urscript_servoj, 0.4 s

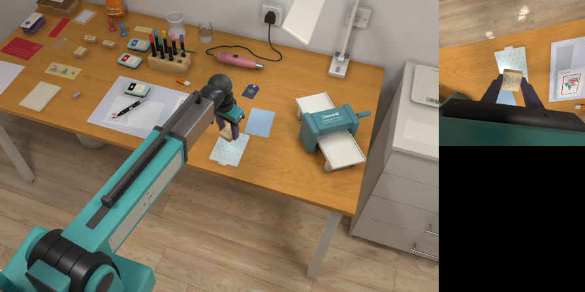R joints 8 86 145 -2 -77 11, 748 -111 844, 16 -5 -99, 32 95 0, 50. Torso joints 632. Camera -168 -435 2036, 56 22 -80, 35 -94 -2
servoj([0.1455, 1.5051, 0.145, -0.0324, -1.3415, 0.1900])
rq_move(155)
set_torso([0.632])

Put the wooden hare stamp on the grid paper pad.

servoj([-0.0006, 1.4888, 0.131, -0.0268, -1.3273, 0.1809])
rq_move(175)
